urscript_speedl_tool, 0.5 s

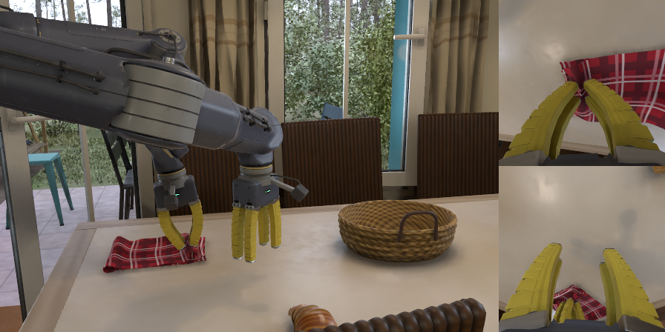R 8 390 931, 0 100 -1, -58 -1 -82, 69. L -151 427 1064, 15 99 2, -97 15 -16, 7. Camera 1225, 0 22 97, 100 2 0

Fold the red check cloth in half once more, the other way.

speedl(in_tool([0.000, 0.000, 0.000, 0.00, 0.00, 0.00]), a=5) # right
rq_move(98) # right
speedl(in_tool([0.001, -0.013, -0.017, -0.14, 0.00, 0.00]), a=5) # left
rq_move(139) # left
